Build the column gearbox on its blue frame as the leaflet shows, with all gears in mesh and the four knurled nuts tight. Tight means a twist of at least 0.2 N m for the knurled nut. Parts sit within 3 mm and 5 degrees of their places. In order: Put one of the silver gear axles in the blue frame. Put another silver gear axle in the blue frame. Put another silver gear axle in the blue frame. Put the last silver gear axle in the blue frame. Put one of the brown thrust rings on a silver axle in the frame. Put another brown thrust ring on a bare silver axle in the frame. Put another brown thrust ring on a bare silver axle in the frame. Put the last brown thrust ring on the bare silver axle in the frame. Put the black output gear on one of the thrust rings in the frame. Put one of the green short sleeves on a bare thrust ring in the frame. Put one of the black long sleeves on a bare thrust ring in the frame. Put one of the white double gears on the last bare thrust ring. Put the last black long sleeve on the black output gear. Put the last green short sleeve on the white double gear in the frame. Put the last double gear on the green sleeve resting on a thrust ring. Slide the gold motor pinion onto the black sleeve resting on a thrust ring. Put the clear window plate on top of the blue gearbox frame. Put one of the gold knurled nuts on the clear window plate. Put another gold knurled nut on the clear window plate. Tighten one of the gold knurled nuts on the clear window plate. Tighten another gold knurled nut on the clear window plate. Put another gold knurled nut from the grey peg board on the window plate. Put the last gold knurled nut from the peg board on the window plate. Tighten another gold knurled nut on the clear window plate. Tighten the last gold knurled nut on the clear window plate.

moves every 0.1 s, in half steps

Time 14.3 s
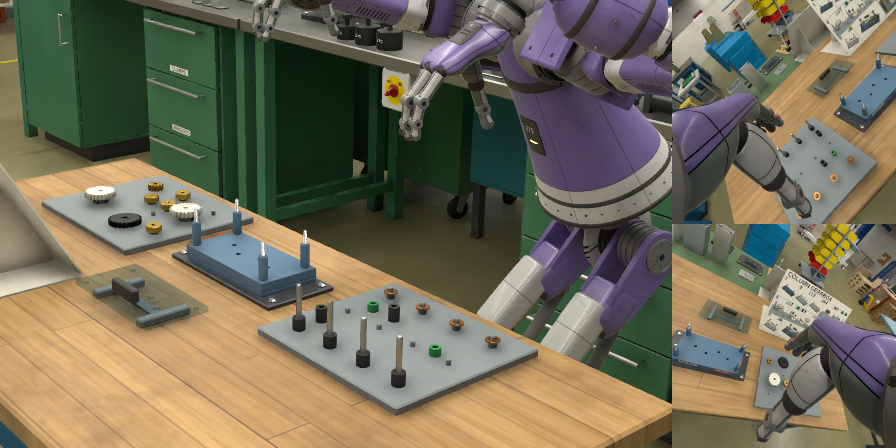C520 R486579693500600500407500462096t515488623i521606624m504606625r487607622e489568764 L538593606500600500592500538096t515512623i521394624m504394625r487393622e628576614

hold
B504499505
B515497519
B528495537
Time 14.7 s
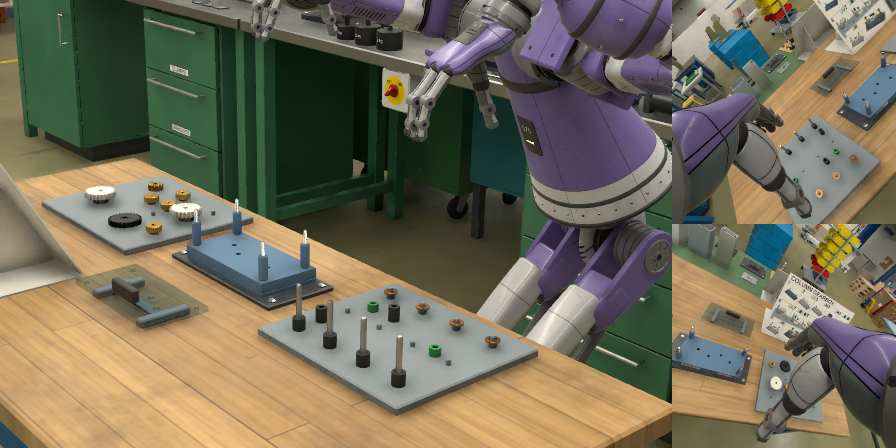C520 R486578690500600500408500460096t515488623i521606624m504606625r487607622e486568762 L539593605500600500591500540096t515512623i521394624m504394625r487393622e628576614

B540494552
B547493560
B548493562
B544493558
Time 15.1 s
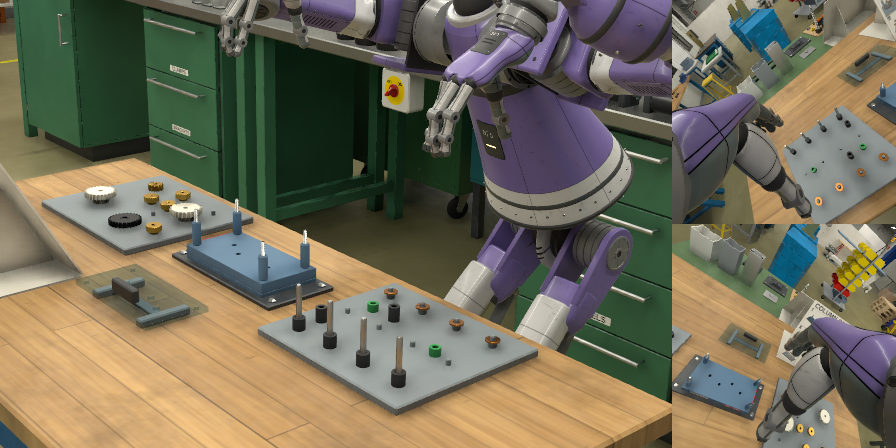C520 R476579666500600500416500445096t515488623i521606624m504606625r487607622e466568737 L543593591500600500583500555096t515512623i521394624m504394625r487393622e630576616

B536494547
B523496531
B509499512
hold
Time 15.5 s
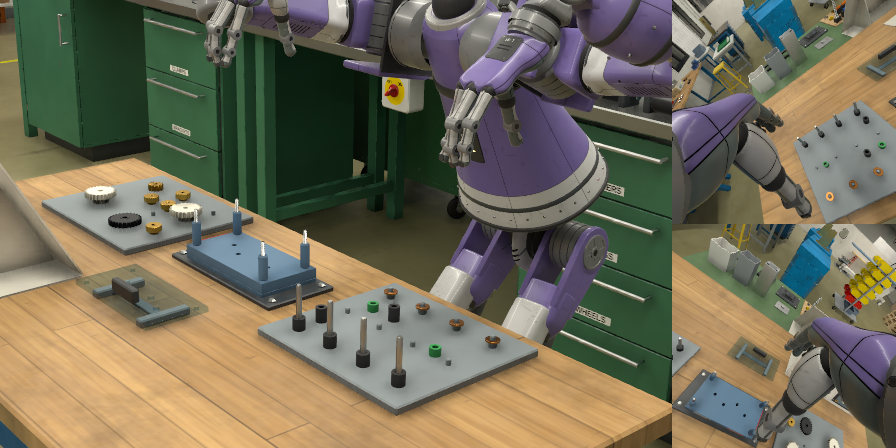C520 R472579651501600500422501437096t515488623i521606624m504606625r487607622e455568721 L546593583501600500577499563096t515512623i521394624m504394625r487393622e632576617

hold
hold
hold
hold
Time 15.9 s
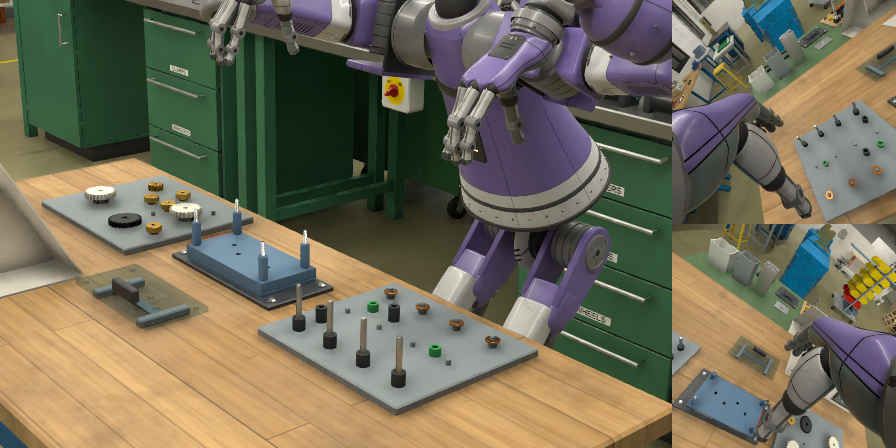C520 R473579652500600500422500438096t515488623i521606624m504606625r487607622e456568722 L547593584500600500578500563096t515512623i521394624m504394625r487393622e632576617

hold
hold
Lm500502500
Li498500500m500519499r500511501
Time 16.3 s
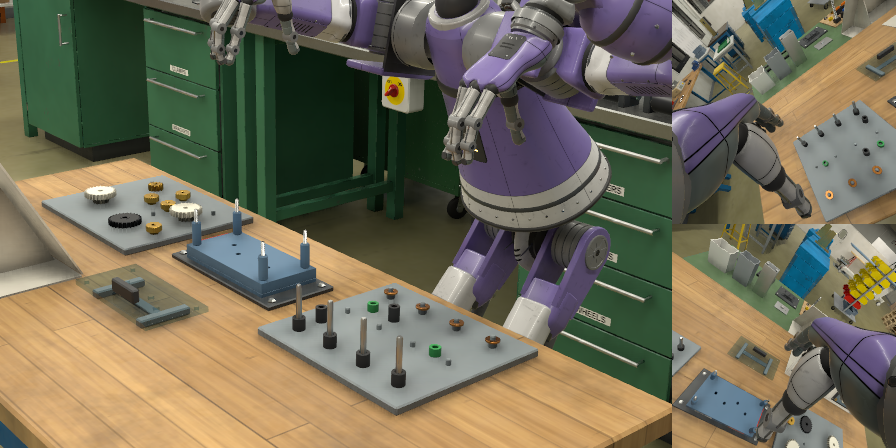C520 R473579652500600500422500438096t515488623i521606624m504606625r487607622e456568722 L547593584500600500578500563096t515512623i521394624m504395625r487393622e632576617

Li496500500m500544485r500542494
Li495500500m502556462r502564467
Lm502543456r503553448
Li498500500m502519467r503526454
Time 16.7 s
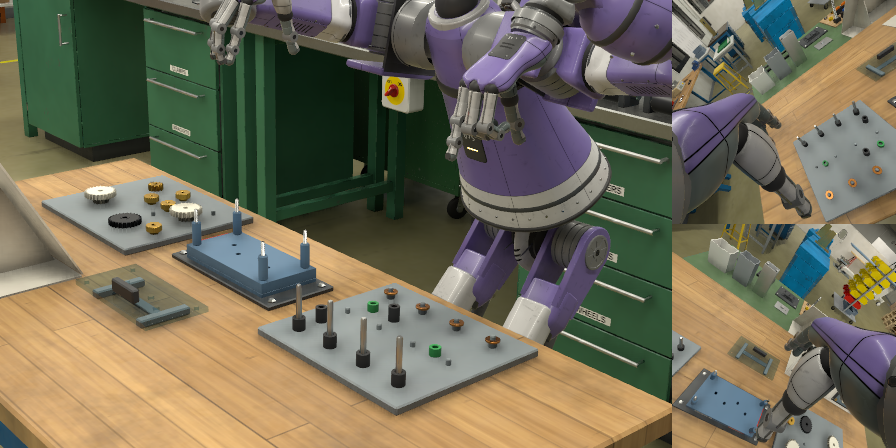C520 R473579652500600500422500438096t515488623i521606624m504606625r487607622e456568722 L547593584500600500578500563072t515512623i516396624m506454586r490460582e632576617

Lm501505486r501503475
Lm500502493r500500492
Lm500500495r500500496
Lr500500498
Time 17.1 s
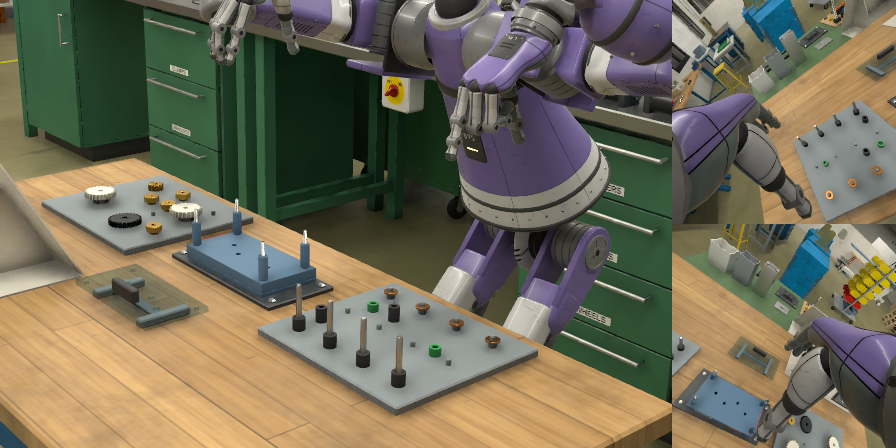C520 R473579652500600500422500438096t515488623i521606624m504606625r487607622e456568722 L547593584500600500578500563072t515512623i516395624m506457575r490460567e632576617

Ri501500500r500489501
Ri502500500m501500500r500458494
Rm502500500r502436467
Ri502500500r503447447
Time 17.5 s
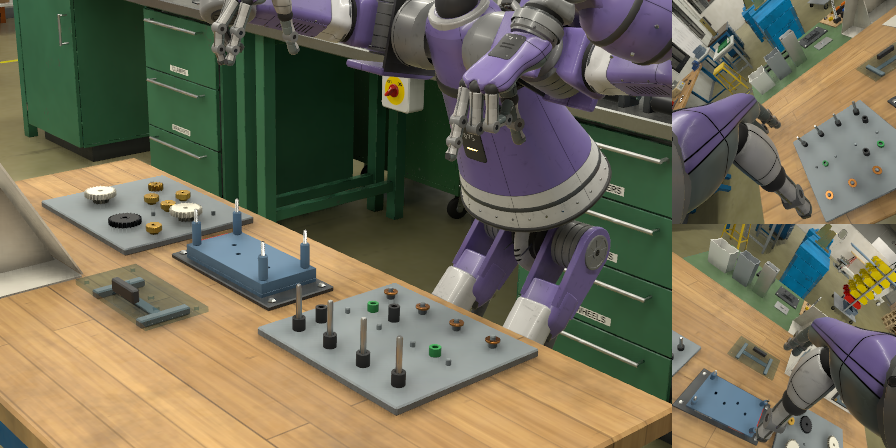C520 R473579652500600500422500438096t515488623i523605624m505606625r488552605e456568722 L547593584500600500578500563072t515512623i516395624m506456574r490460566e632576617

Rr502475456
Rr501495477
Rr500499493
Rr500500495
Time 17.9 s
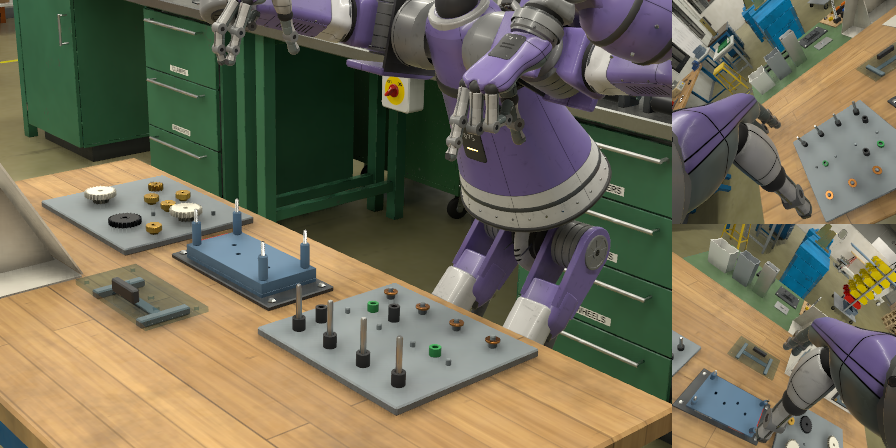C520 R473579652500600500422500438096t515488623i524605624m506606625r490539569e456568722 L547593584500600500578500563072t515512623i516395624m506456574r490460566e632576617

Rr500501496 L500502500
L498506500
L494512501502502500500e500506498
L490520501502504502500e500510498
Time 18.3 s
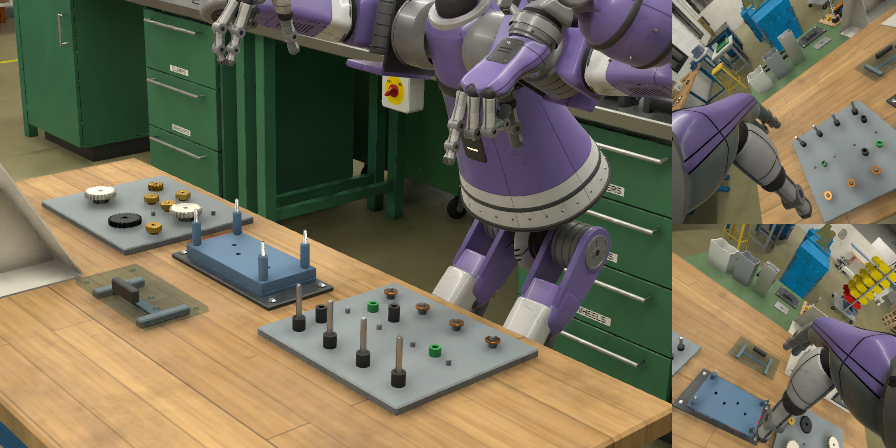C520 R474579652500600500422500437096t515488623i524605624m506606625r490540566e456568722 L546595584500600501578499562072t515512623i516395624m506456574r490460566e631577617

L486528502502506502500e500518496
L482536504502508502500e495522492
L477540509502510502500e493522491
L469544513502514502500e489526489
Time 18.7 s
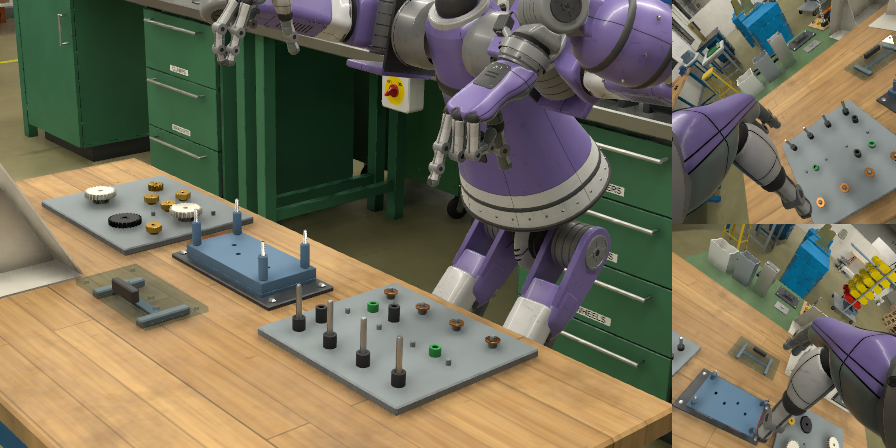C520 R473579652500600500422500438096t515488623i524605624m506606625r490540566e456568722 L542603585499600502582499557072t515512623i516395624m506456574r490460566e630581615

L462544518502516502500e485528488
L458546521502516502500
L452546525500518502500
L453544529500520502500e476524485
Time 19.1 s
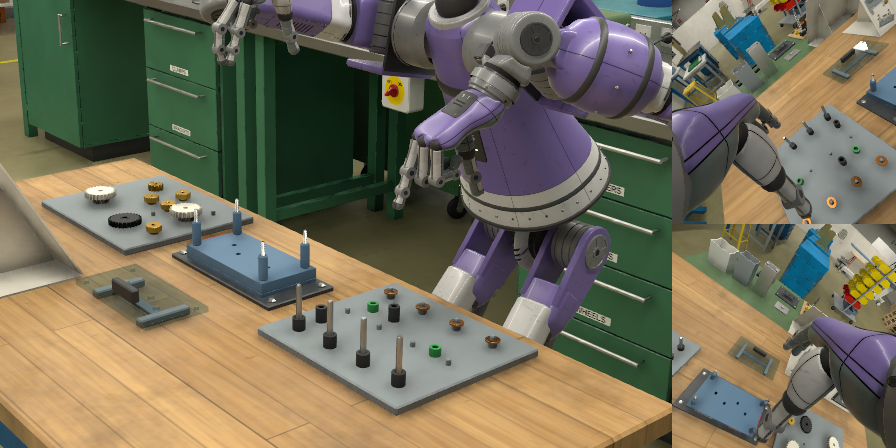C520 R474579652500600500422500438096t515488623i524605624m506606625r490540566e456568722 L534612589498600504588500547072t515512623i516395624m506456574r490460566e625589612

L455538533498520500500e480502486
Re502502500 L457530533496520500500e481488488
L461530532498518500500e476492486
L467526528498516500500e483496490
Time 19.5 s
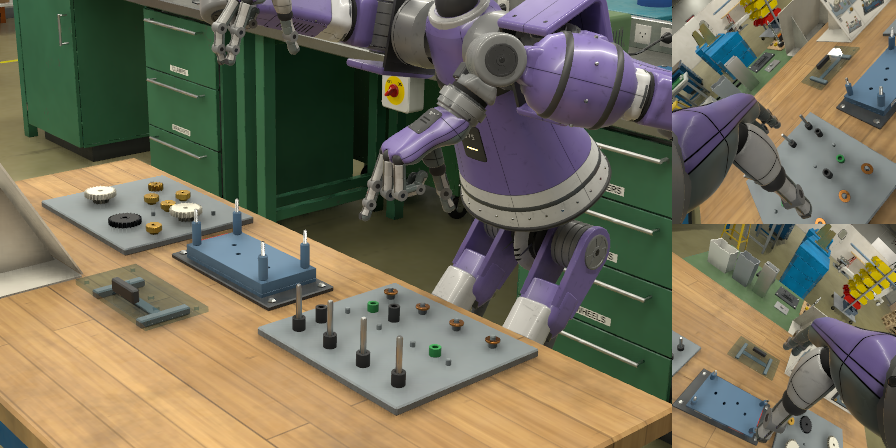C520 R473579652500600500422500438096t515488623i524605624m506606625r490540566e456568722 L524620597499600502595500533072t515512623i516395624m506456574r490460566e620588609

L475522525498514498500e481498490
L480516520496512498500e483496492
L486512516498510498500e491500495
L493506509e494498497
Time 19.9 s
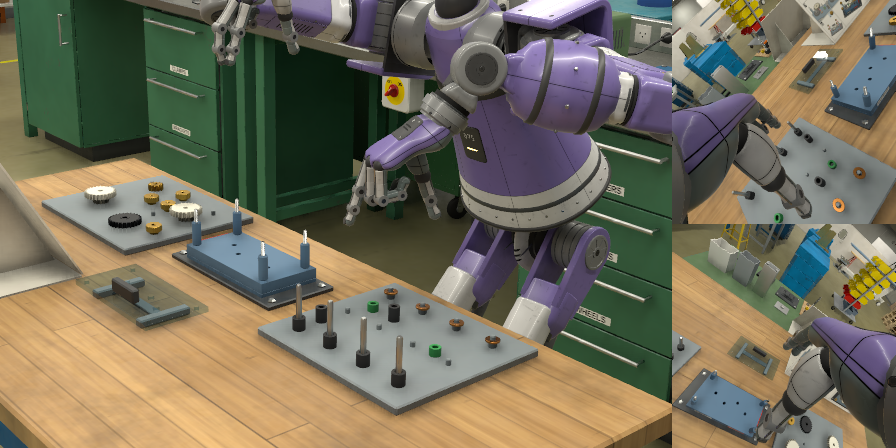C520 R473579652500600500422500438096t515488623i524605624m506606625r490540566e456569722 L520623601500600500597500525072t515512623i516395624m506456574r490460566e617588607

L496504502500502500500
hold
L500500500
hold
L500500500t500498501i500502501
R493504509e494492519 L490504497500506500500t500493501i500507501
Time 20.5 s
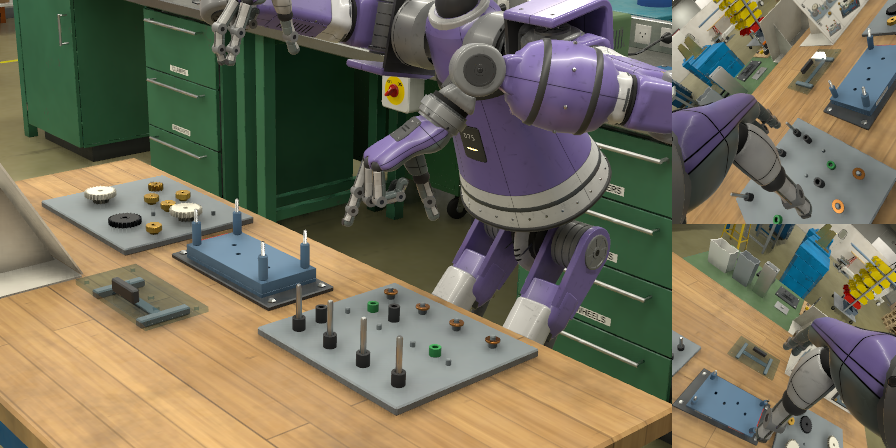C520 R473579652500600500422500438096t515488623i524605624m506606625r490540566e456569722 L520623601500600500597500524072t515512623i516395624m506456574r490460566e617588607

R486510520500498500500e486488540 L477508492500514502500t500488501i500511501
R470520539500494500500e477488569 L463510490500526502500t500486501i499512501
R456528557500492500500e473486600 L452514487500534502500i499513500
R445534570500488500500e475492619 L448516486498538502500i500513500
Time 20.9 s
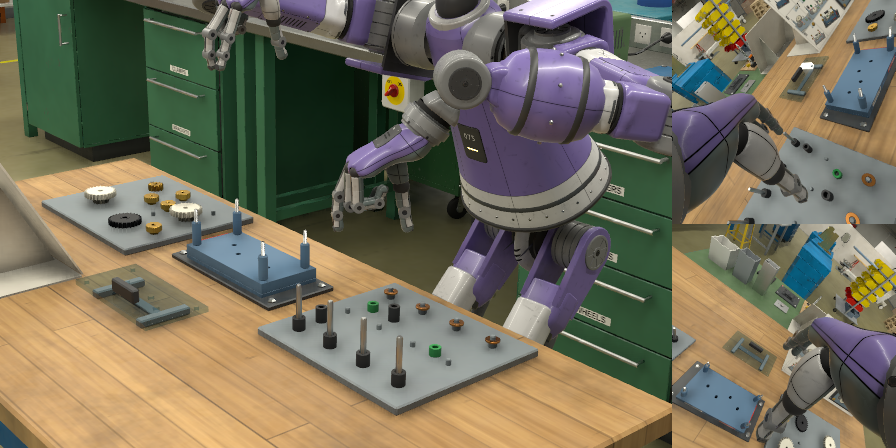C520 R468583660500600500424500435096t515488623i524605624m506606625r490540566e451566736 L512625599499600500600501507050t515497626i515409625m506456574r490460566e609590605

R442536577500486500500e477518621 L450516485498538502500t500497498i500512500
R438540581500482498500e483540621 L450516485500540502500t500493499i500512500
R439542583502480498500 L448518484500540502500t500489500i500512500
R438540581500480500500 L448518484498540502500t500489500i500512500
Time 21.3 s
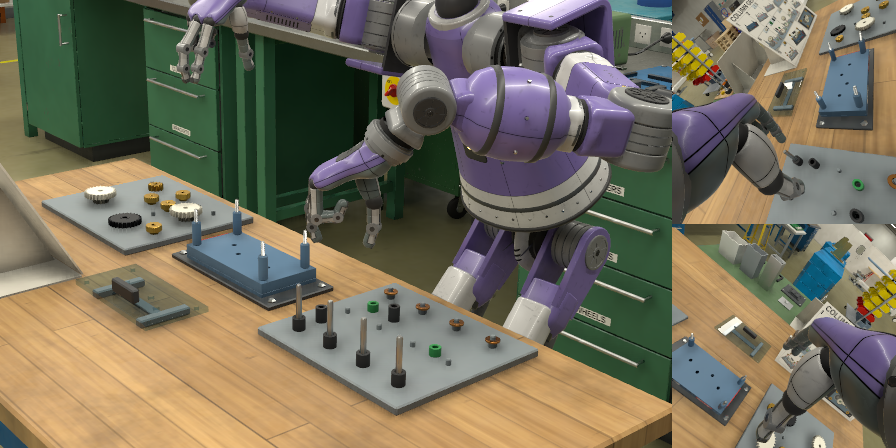C520 R455592677500600500433500425096t515488623i524605624m506606625r490540566e448573762 L501629596498600501597502477035t515490624i515425625m506456574r490460566e596594602

R440540579500480500500 L452520485498538502500t500489500i500505500
R442546579500478500500 L456528487500538502500t500490500i500505500
R444552575502480500500 L460532488500538502500t500490500i500504500
R447562570502482500500 L471534491500532502500t500499499i500504499
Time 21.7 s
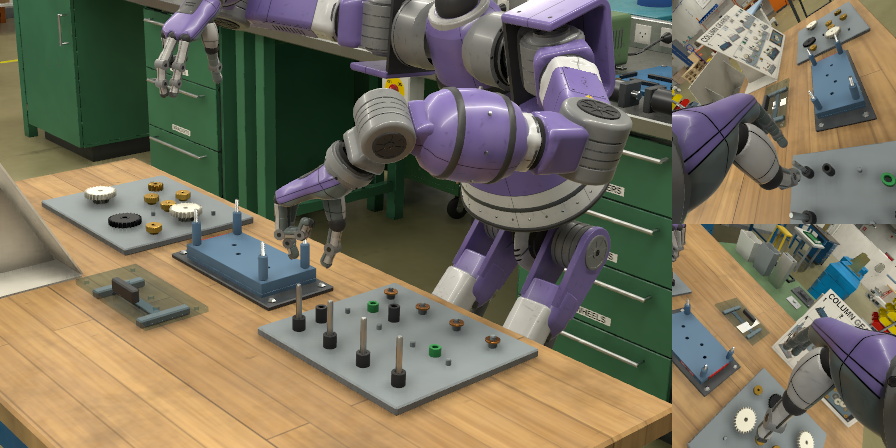C520 R444600692500600500444500417096t515488623i524605624m506606625r490540566e452582784 L493634593497600502589504454021t515479624i515431626m506456574r490460566e580597601

R453574564500484500500 L483530494500522500500t501486496i502518495m500500498r500500498
R465578546500486500500 L494518497498510500500t500497500i500501500m500500501r500500499
R477578531500490500500 L498508500498504500500m500500501r500501500
R488564517500494500500 Li499494502r500500501
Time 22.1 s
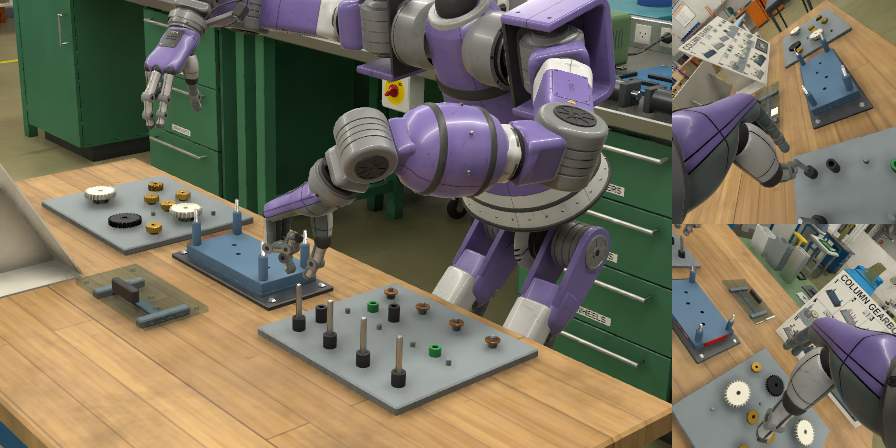C520 R435618705500600500455500411096t515488623i524605624m506606625r490540566e459588797 L489639592497600502581504442010t515472624i516438625m506456574r490460565e575599602

R495540507500496500500 Lt499501501i499496501
R500518500
R500506500 L502500498t500499500
hold
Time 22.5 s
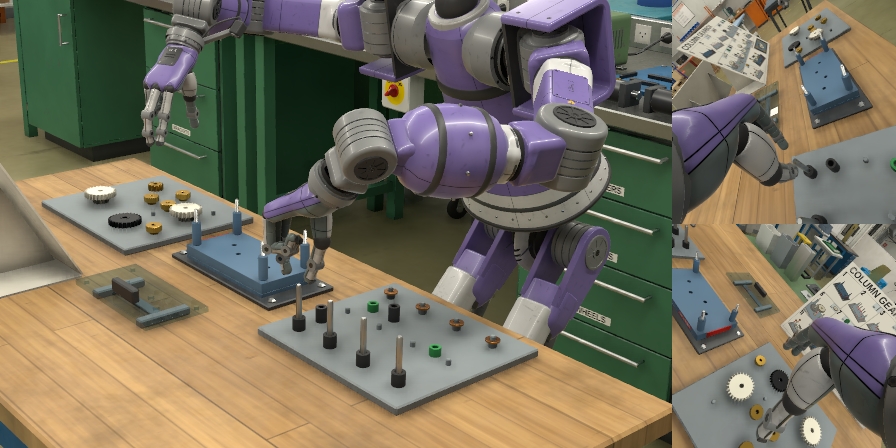C520 R434623705500600500456500410096t515488623i524605624m506606625r490540566e460589799 L489639592497600502581504441013t515473625i515435626m506456574r490460566e575599602

R500500500
hold
L500504500
L502510500
L502518498
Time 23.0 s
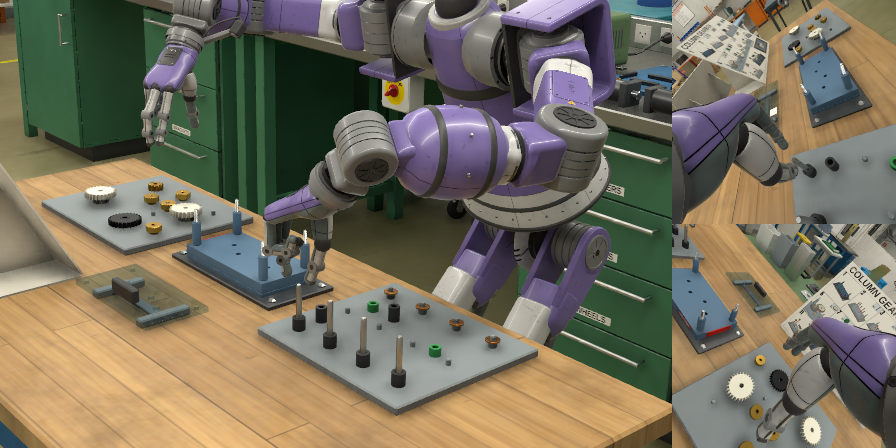C520 R434623705500600500456500410096t515488623i524605624m506606625r490540566e460589799 L489639592497600502581504442012t515472624i515435626m506456574r490460566e575600602

L500526498
L500532500
L500532502
L500524500e502502500
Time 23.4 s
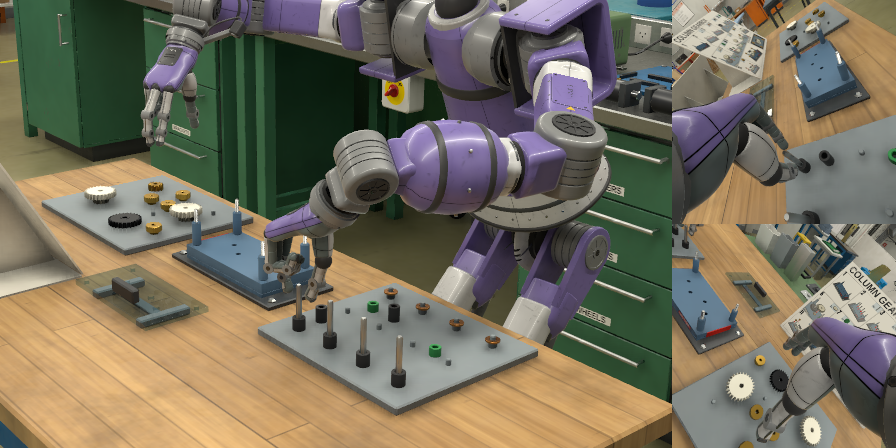C520 R434623705500600500456500410096t515488623i524605624m506606625r490540566e460589799 L490646592497600502581504442012t515472624i515435626m506456574r490460566e575603603

L500514500t500497500i500503500
L500506500t500495500i500506500
L500504500t500495500
Lt500495500i501506500
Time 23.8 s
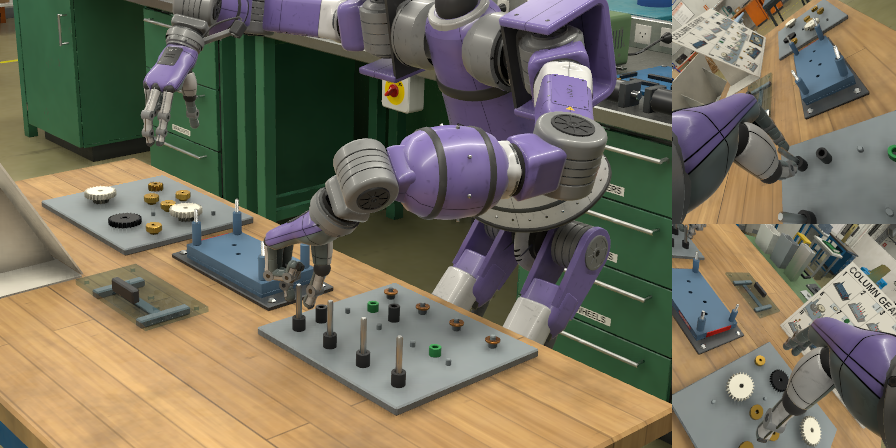C520 R434623705500600500456500410096t515488623i524605624m506606625r490540566e460589799 L490648592497600502581504441006t515468624i515439626m506456574r490460566e576602603

L500500500t500495500i501506500
Lt500496500i501506500
Lt500495500i501506500
Lt500499499i500503499
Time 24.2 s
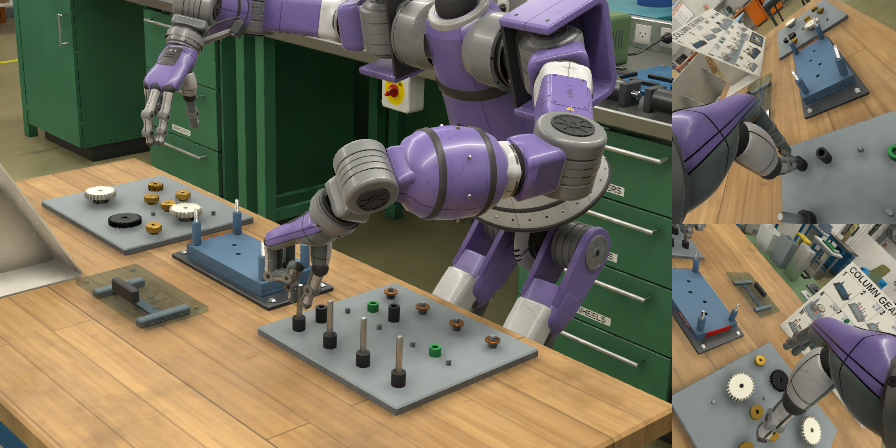C520 R434623705500600500456500410096t515488623i524605624m506606625r490540566e460589799 L490648592497600502581504441000t515464625i516444626m506456574r490460566e576602603

Lt501495498i501506497m500500499r500500499
Lt501491497i502510496m500500497r500500497
Lt501490497
L500498500t500490497i501510497m500500497r500500497
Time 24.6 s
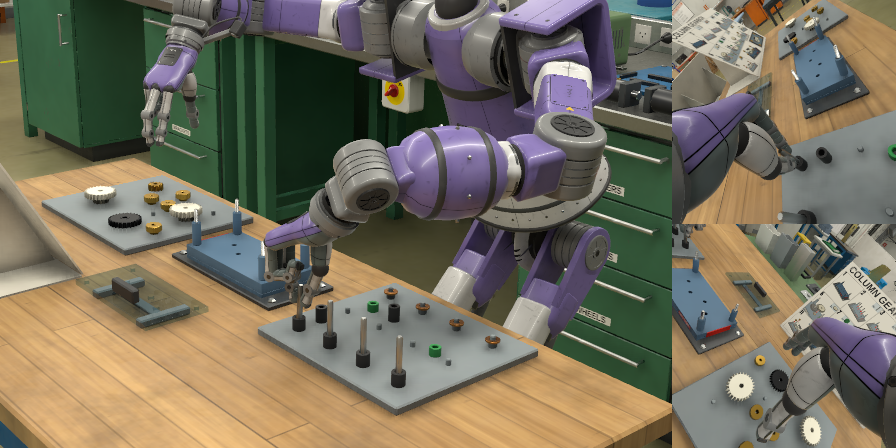C520 R434623705500600500456500410096t515488623i524605624m506606625r490540566e460589799 L490648592497600502581504441000t515464624i517445626m506456572r490460564e576602603

L500490500m500500497r500500497
L500480500t501491497m500500497
L500464500m500500497r500500497
L500450502
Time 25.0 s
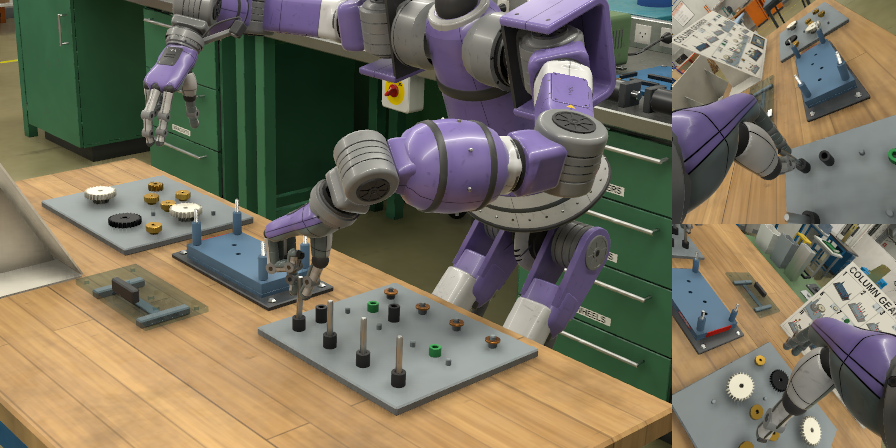C520 R434623705500600500456500410096t515488623i524605624m506606625r490540566e460589799 L490645592497600502581504442000t515463624i516445626m506456569r490460561e576601602

L495436513500498500500i502510496m500500497r500499497
L489430525
L479434549500496500500
L470444572500494500500t502491498m500500497r500499498
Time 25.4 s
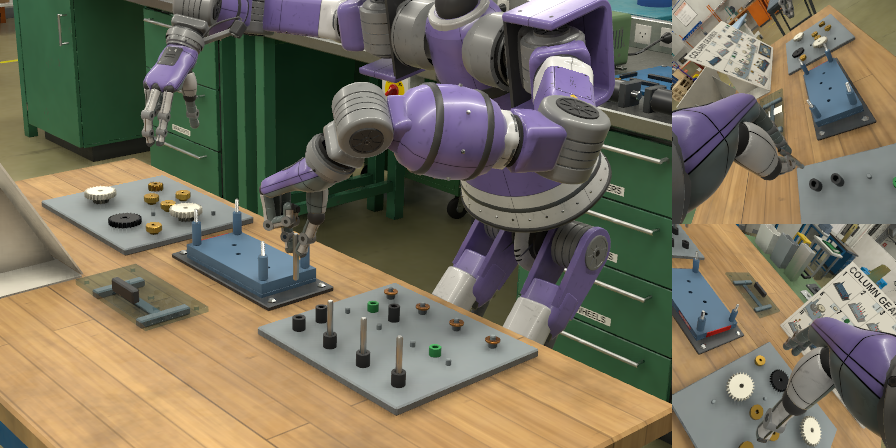C520 R434623705500600500456500410096t515488623i524605624m506606625r490540566e460589799 L487630597497600502582504443000t515463624i517445626m506456566r490459558e575596602

L463462589502492500500e486480500
L462478595502492500500
L461490599500490500500
L457496603500488500500
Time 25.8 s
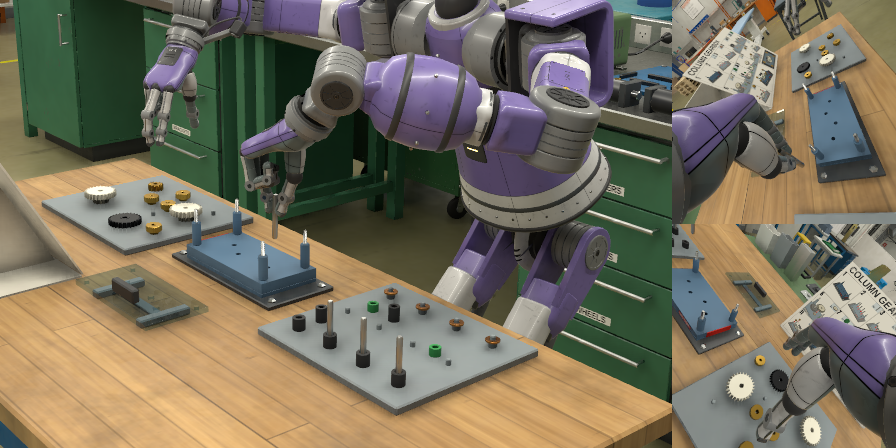C520 R434623705500600500456500410096t515488623i524605624m506606625r490540566e460589799 L479625617497600502586504449000t515464625i517446626m506456563r490458556e571593602

L457500603502488500500
L459502601502488502500e455494511
L459508601500488502500e451492513
L461516599500488500500e444498518
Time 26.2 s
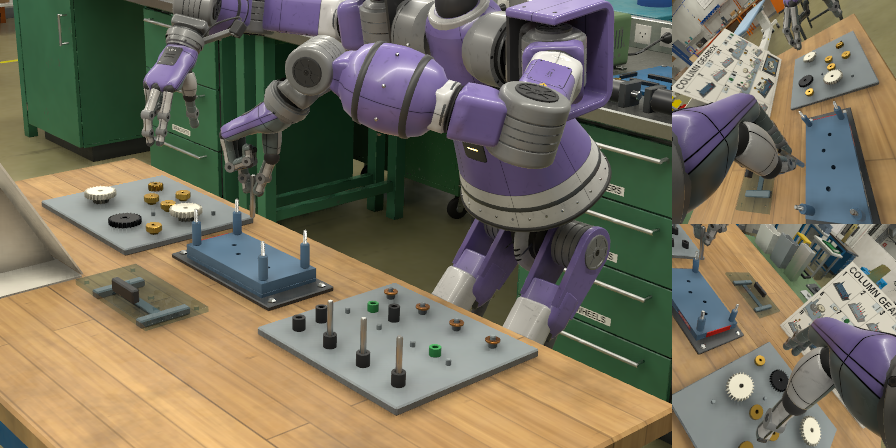C520 R434623705500600500456500410096t515488623i524605624m506606625r490540566e460588799 L471625636497600502590504456000t515464625i517446626m506456563r490458556e562592604

L464534591500490500500e446510520
L468548576500492502500e452518521
L478558557502492502500
L488560534
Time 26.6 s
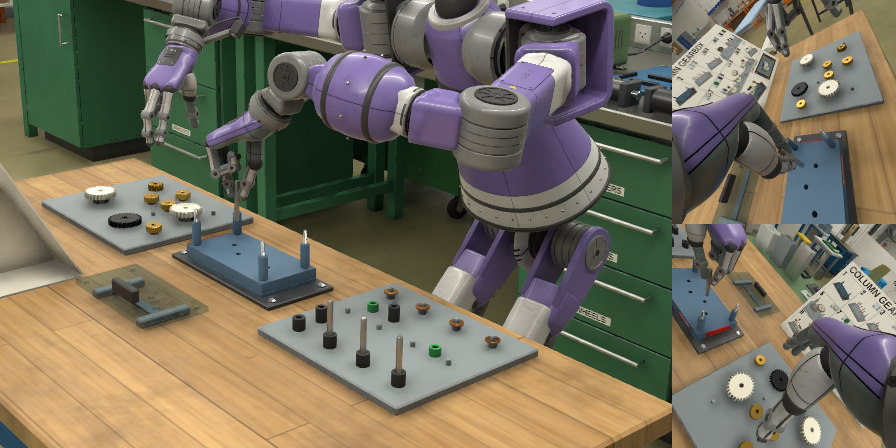C520 R434623705500600500456500410096t515488623i524605624m506606625r490540566e460589799 L463634655496600501593504463000t515464625i517446626m506456563r490458556e551596609

L494550517500496500500
L498530504
L500516500
hold
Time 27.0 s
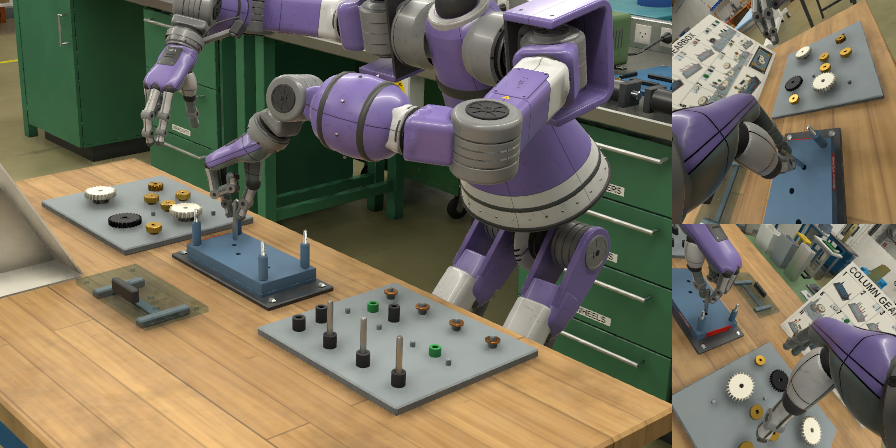C520 R434623705500600500456500410096t515488623i524605624m506606625r490540566e460589799 L462642658496600501593504465000t515464625i517446626m506456563r490458556e550600610

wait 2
L500500500
L498502500500500498500
L496506498500500496500
L496506498499500494500
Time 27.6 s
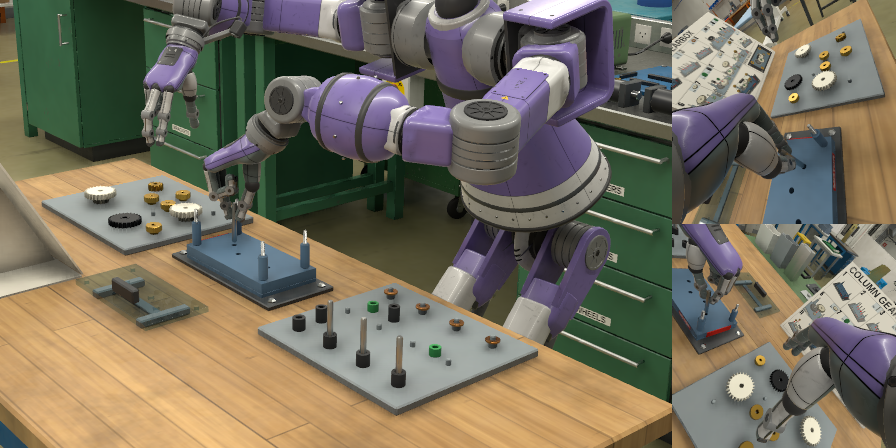C520 R434623705500600500456500410096t515488623i524605624m506606625r490540566e460589799 L462643657498600501594502465000t515464625i517446626m506456563r490458556e550600610

L498506500
L498508500498500498500
L500510500
L500510500
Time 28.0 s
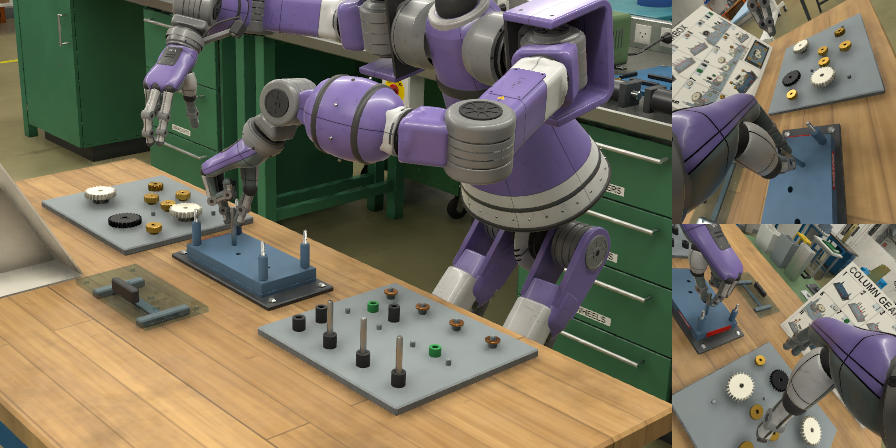C520 R434623705500600500456500410096t515488623i524605624m506606625r490540566e460589799 L462644657500600500594500465000t515464625i517446626m506456563r490458556e549600611

L500510500
L500510500
L500510502
L500510502
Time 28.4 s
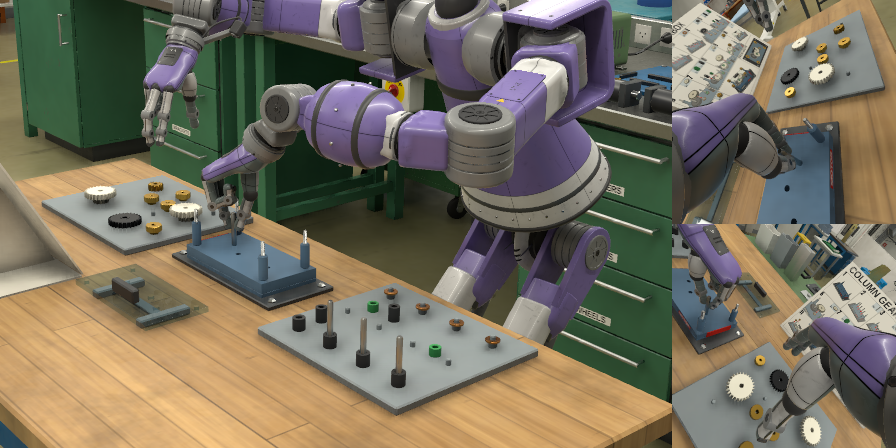C520 R434623705500600500456500410096t515488623i524605624m506606625r490540566e460589799 L462647657500600500594500465000t515464625i517446626m506456563r490458556e549602611

L500508502
L500504500
hold
hold
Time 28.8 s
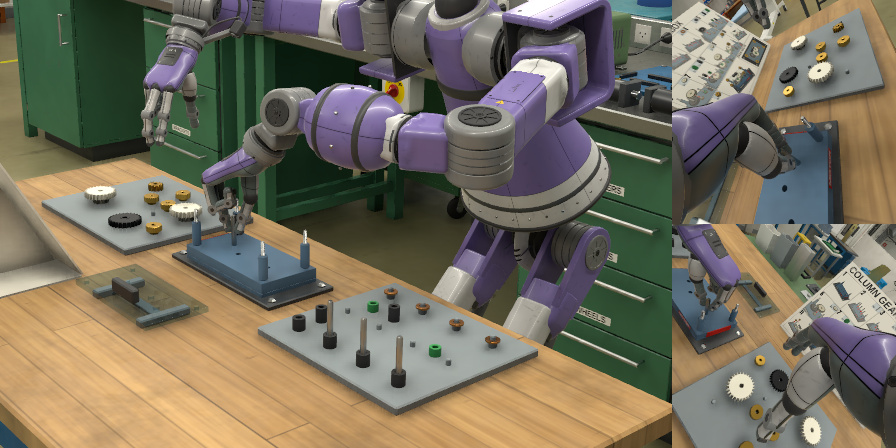C520 R434623705500600500456500410096t515488623i524605624m506606625r490540566e460589799 L462648658500600500594500465000t515464625i517446626m506456563r490458556e549602611

Lt502492498i501507498m500499499r500499500
L500498500t500497499i500503499m500499500
Lt500501500i500499500m500501500r500501500
L500498500t500502500m500501501r500501500
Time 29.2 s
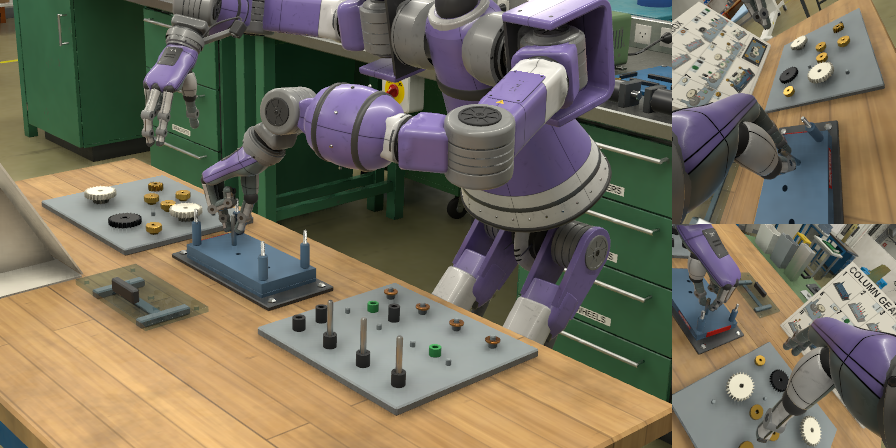C520 R434623705500600500456500410096t515488623i524605624m506606625r490540566e460589799 L462648658500600500594500465000t515465625i516444626m506456563r490458556e549602611

L500498500t500502500i500498500
Lt500502500i500498500
Lt500505500i499494500m500500501r500500501
Lt500507500i499491500m500499504r500501505
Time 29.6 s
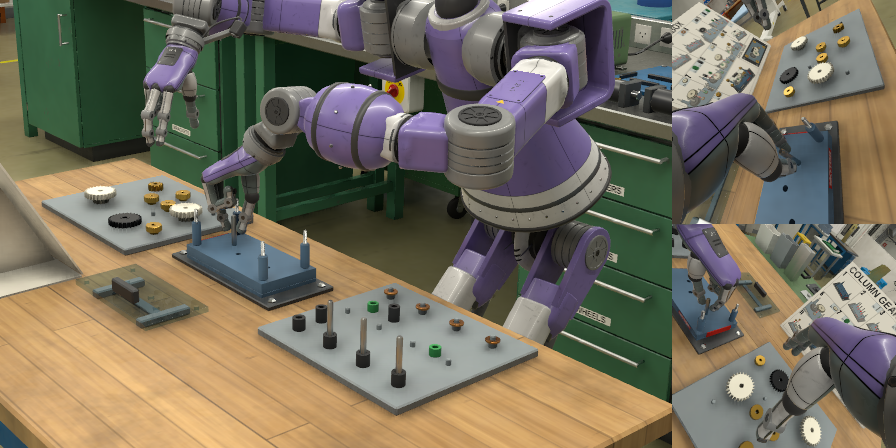C520 R434623705500600500456500410096t515488623i524605624m506606625r490540566e460589799 L462647658500600500594500465005t515468625i516441626m506456564r490458557e549602611

Lt500505500m500500504r500502506
Lm500502505r500502506
Lm500501506r500500505
L500494500m500500505r500500504
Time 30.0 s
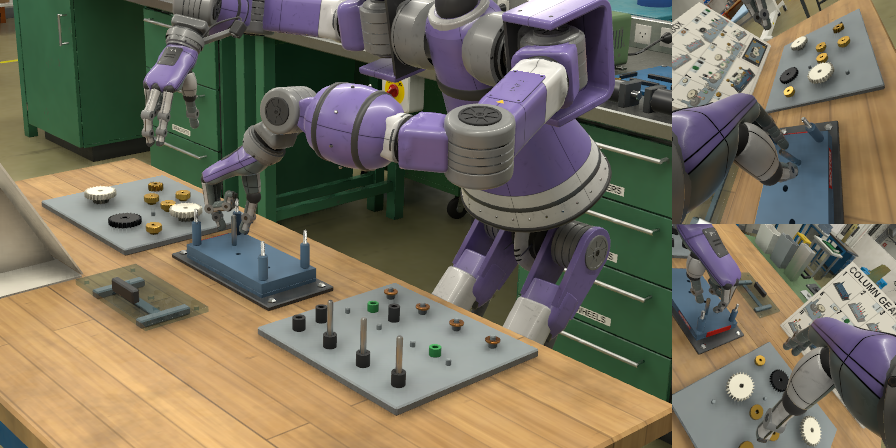C520 R434623705500600500456500410096t515488623i524605624m506606625r490540566e460589799 L462647658500600500594500465012t515472625i516434626m506457571r490460564e549602611

L500482500
L500466500m500500502
L500448500e498468496
L503444494m500500501e501464494
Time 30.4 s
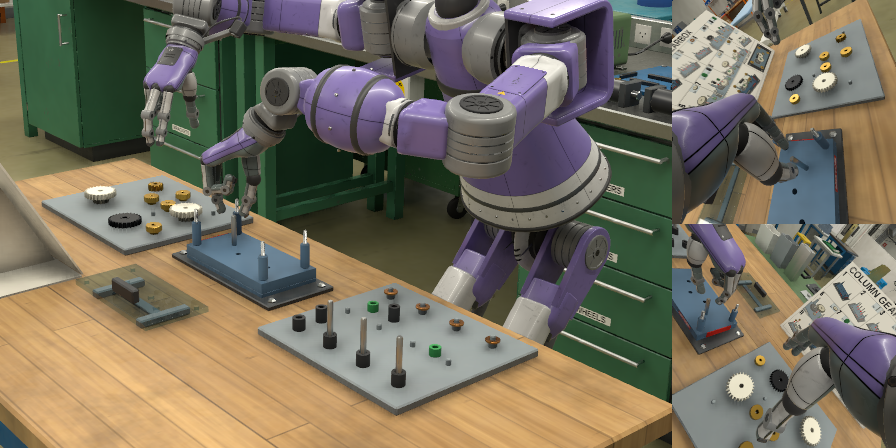C520 R434623705500600500456500410096t515488623i524605624m506606625r490540566e460588799 L462640658500600500594500465012t515472625i516434626m506457574r490460566e548598611

L510454479500498500500
L519466458500496500500
L533476432502494500500
L543484411502490500500
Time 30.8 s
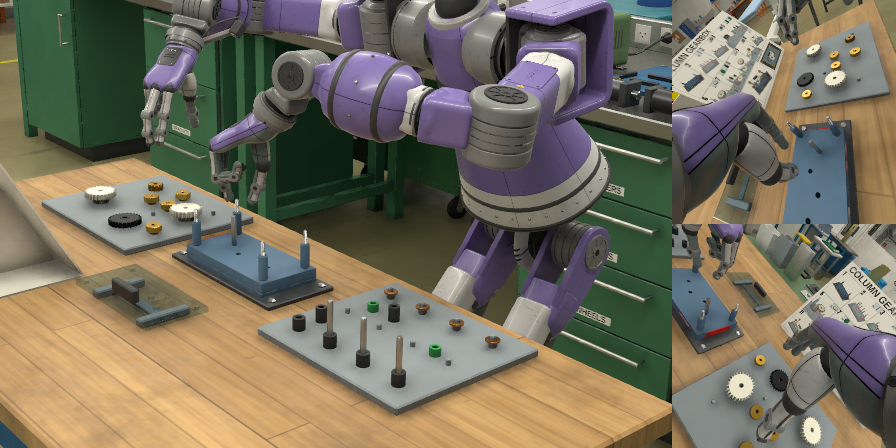C520 R434623705500600500456500410096t515488623i524605624m506606625r490540566e460589799 L467632646499600501595501468012t515472625i516434626m506457574r490460566e555594607

L548492402500488500500
L549496398500486502500e580494477
L549500398500482502500
L551500396500480502500
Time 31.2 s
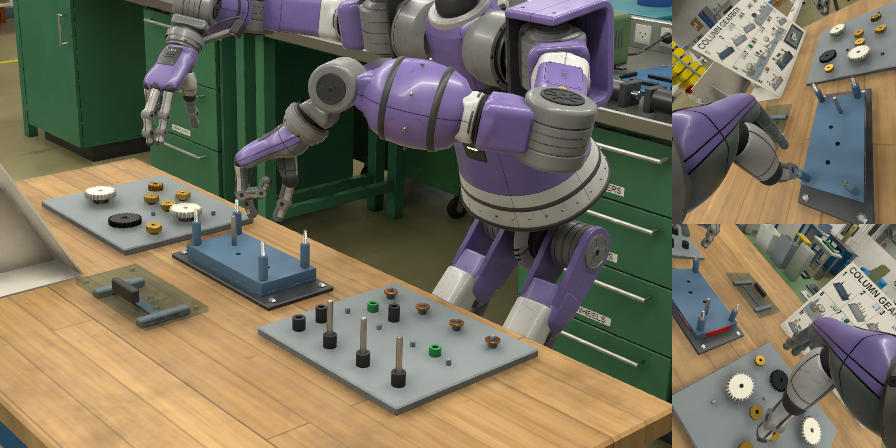C520 R434623705500600500456500410096t515488623i524605624m506606625r490540566e461588799 L478631624498600501598502480012t515472625i516434626m506457574r490460566e572593602

L549502400500480500500
L547500400500478500500
L549500398500478500500
L551502398500480502500e556492500
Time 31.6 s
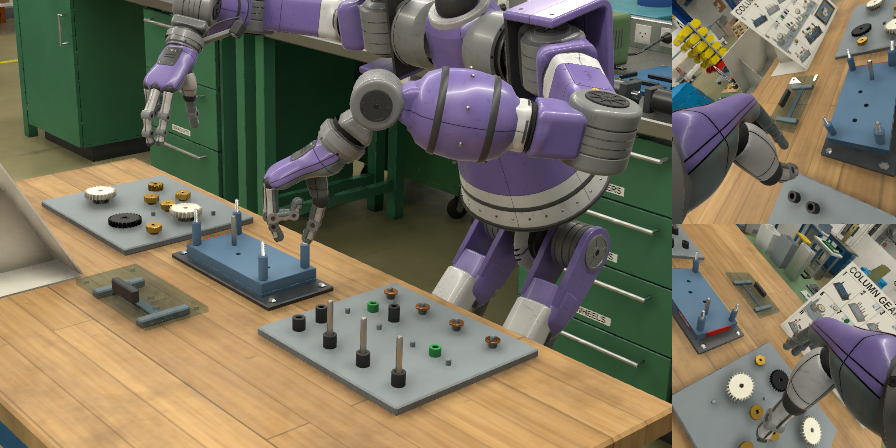C520 R434623705500600500456500410096t515488623i524605624m506606625r490540566e461588799 L488631603497600501600503495012t515472625i516434626m506457574r490460566e586594601

L549504400498482502500
L546510402498486500500
L543522413500488500500
L534530428500490500500
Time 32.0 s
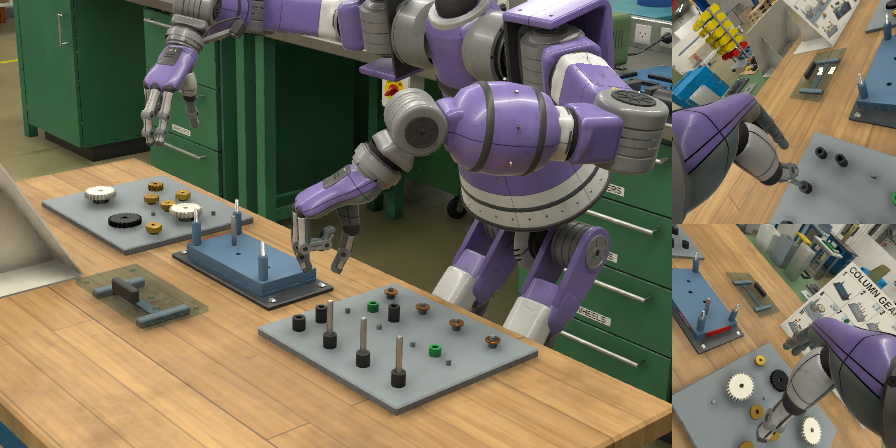C520 R434623705500600500456500410096t515488623i524605624m506606625r490540566e461588799 L498635583496600501600504506012t515472625i516434626m506457574r490460566e594594602

L521530457
L508524481498498500500
L502514496
hold
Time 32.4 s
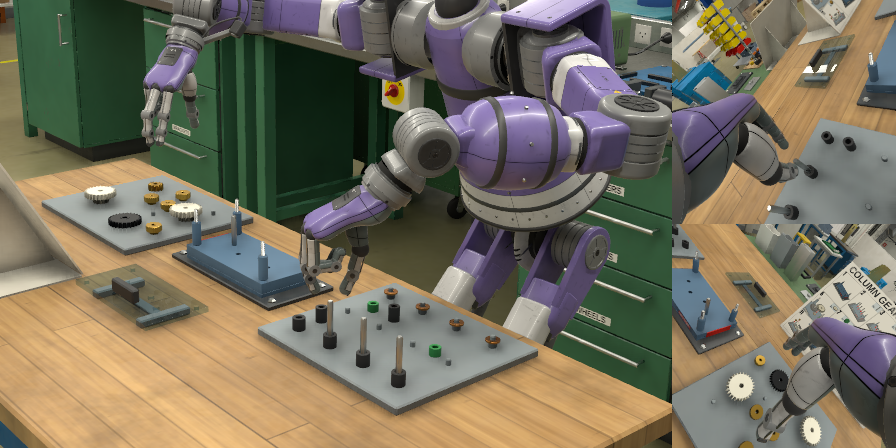C520 R434623705500600500456500410096t515488623i524605624m506606625r490540566e460588799 L500639579496600500600504507012t515472625i516434626m506457574r490460566e596595602

hold
hold
L500504500
L502510500500498500500
L502522500
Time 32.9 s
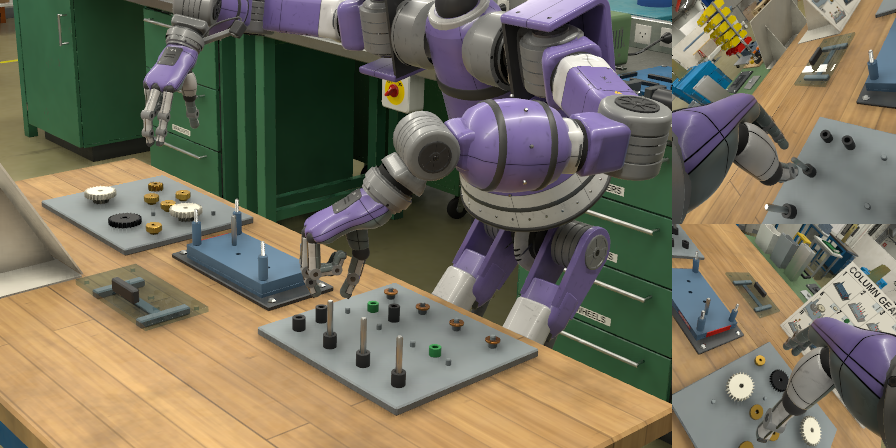C520 R434623705500600500456500410096t515488623i524605624m506606625r490540566e460588799 L500640579496600500600504508012t515472625i516434626m506457574r490460566e596596602

L500530500
L498532500
L500530500
L500522500
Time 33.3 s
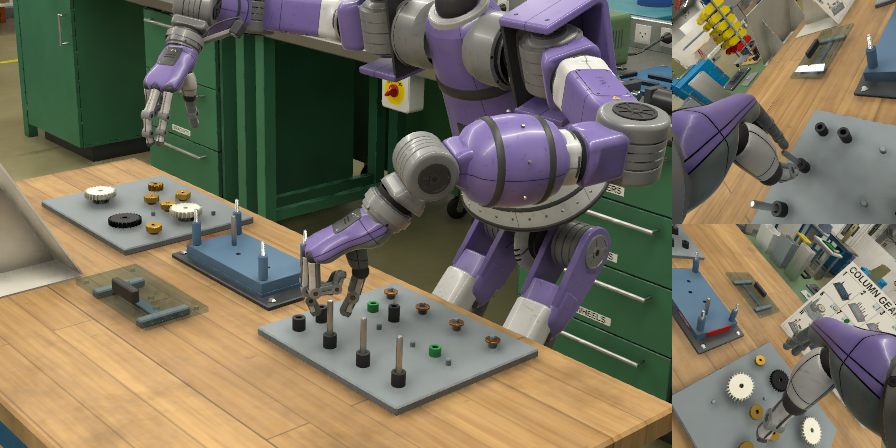C520 R434623705500600500456500410096t515488623i524605624m506606625r490540566e460588799 L500647579496600500600504508012t515472625i516434626m506457574r490460566e596598602

L500514500t500496500i500505500
L500506500t500494500i500507500
L500504500t500494500i500507500
Lt500494499i501508499e500492498
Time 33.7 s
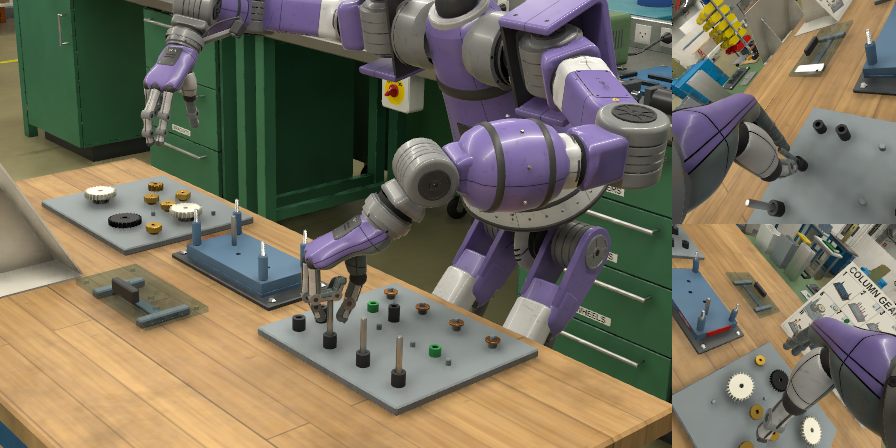C520 R434623705500600500456500410096t515488623i524605624m506606625r490540566e460588799 L500648579496600500600504508005t515468625i516440626m506457574r490460566e596599602

Lt500494500i501507500
Li501507500
Lt500500499i500502499
Lt500496498i501506497m500500499r500500499
